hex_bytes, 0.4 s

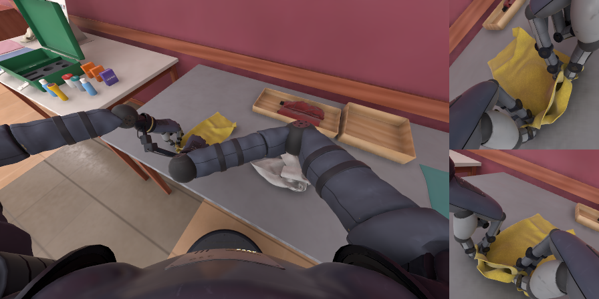R -132 480 337, -28 91 30, 35 -19 92, 0, tips 14 39 125, 24 50 126, 6 53 125, -10 43 56, -22 42 51. L -207 506 399, 2 100 1, -81 2 -58, 1, tips 16 -36 125, 24 -51 126, 6 -53 126, -10 -40 63, -21 -40 57. Base. Head 0 54. Camera 524, 0 81 58, 100 0 0

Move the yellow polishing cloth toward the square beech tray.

800800800800800800FFF8008008008008008008008008008008008008008008007EF8107308268CA869FFF8008008008008008008008008008018007D27FB8007E0800800800800800
